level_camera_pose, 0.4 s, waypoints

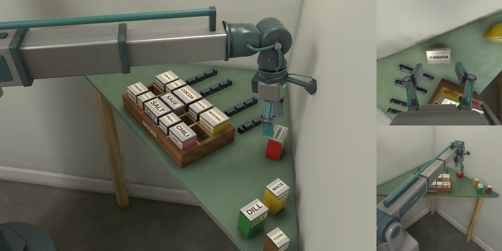R 216 610 702, 15 99 -8, -45 0 -89, 72. Camera 711, 0 66 75, 100 0 0
R554652425515599492455500411072

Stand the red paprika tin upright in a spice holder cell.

R557657424515599492455500411072
